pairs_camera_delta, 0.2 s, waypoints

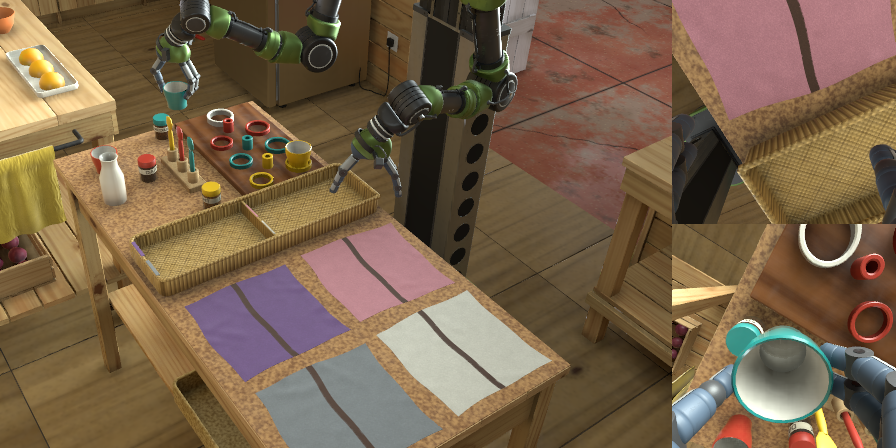R -422 -355 2101, -4 79 61, 95 23 -23, 56, tips 0 -40 145, 12 34 146, -12 34 147. L 70 -83 1831, -8 80 59, -99 -2 -12, 126, tips 0 75 145, 12 -74 147, -12 -74 147. Base. Camera 1183, 3 -79 -61

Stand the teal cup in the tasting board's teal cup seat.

R: position x=+50 y=-2 z=+4 rotation rx=+0.2 ry=-2.8 rz=-2.9 grip=-15 thumb thumb_x=+0 thumb_y=+11 thumb_z=-2 index index_x=+0 index_y=-10 index_z=-2 middle middle_x=+0 middle_y=-10 middle_z=-2 | L: position x=+0 y=+0 z=+0 | base forward=+0 left=+0 turn_left=+0.0
